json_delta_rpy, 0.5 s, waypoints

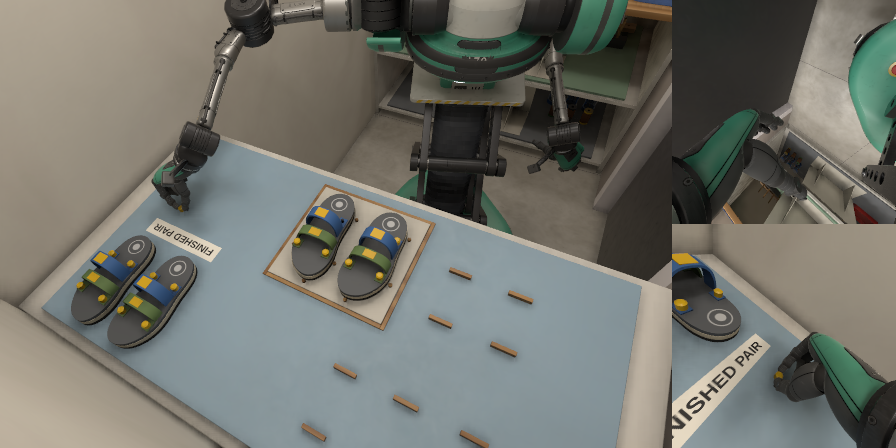R 466 -650 870, 16 -5 -99, -10 -99 3, 2, tips 14 34 125, 16 58 126, 7 44 66, -9 41 58, -21 41 53. L 12 275 653, -77 -19 -61, -25 -78 57, 96, tips 15 12 123, 21 -106 124, 4 -106 125, -13 -107 122, -28 -104 102. Base. Camera 969 -100 1596, -55 -19 -81, -18 98 -10

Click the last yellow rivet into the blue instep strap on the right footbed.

{"right": {"position": {"x": 0.3, "y": 0.2, "z": 2.8}, "grip": 0.00, "thumb": {"thumb_x": 1.0, "thumb_y": 6.1, "thumb_z": -1.0}, "index": {"index_x": 1.0, "index_y": -6.6, "index_z": -2.0}, "middle": {"middle_x": 0.0, "middle_y": 0.0, "middle_z": 1.0}, "ring": {"ring_x": -0.2, "ring_y": 0.6, "ring_z": 1.8}, "little": {"little_x": -0.1, "little_y": -0.6, "little_z": 1.8}}, "left": {"position": {"x": -0.1, "y": 0.2, "z": -0.1}}, "base": {"forward": -0.1, "left": 0.2, "turn_left": 0.0}}
